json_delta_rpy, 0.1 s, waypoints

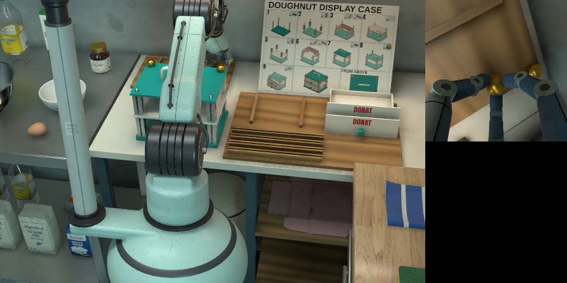R 715 30 52, 30 -1 -95, 52 -84 17, 19, tips 0 -17 146, 15 9 146, -16 9 146. Base. Camera -1022 -283 1088, 77 15 -61, 17 -99 -3

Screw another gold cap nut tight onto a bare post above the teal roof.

{"arm": {"position": {"x": -43.7, "y": 0.6, "z": 34.3}, "rotation": {"roll": -6.9, "pitch": -7.5, "yaw": 14.2}, "grip": 0.03, "thumb": {"thumb_x": 0.0, "thumb_y": 9.1, "thumb_z": -4.0}, "index": {"index_x": -11.1, "index_y": -5.9, "index_z": -5.0}, "middle": {"middle_x": 11.9, "middle_y": -7.0, "middle_z": -6.0}}, "base": {"forward": -0.2, "left": 0.0, "turn_left": 0.0}}
